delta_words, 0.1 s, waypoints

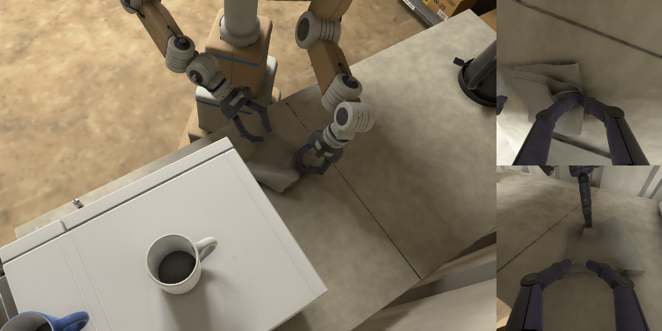R 91 922 548, 70 53 -47, -54 -2 -84, 21, tips 0 -19 146, 0 18 146. L 199 934 449, -31 95 -9, 76 19 -62, 0, tips 0 4 146, 0 -6 148. Camera 1837, 5 90 44, 100 -5 0

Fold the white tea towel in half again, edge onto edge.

R right 4 down 3 away 1 tipaway 1 open 1t500500500i500501500 L left 1t500475484i500537474
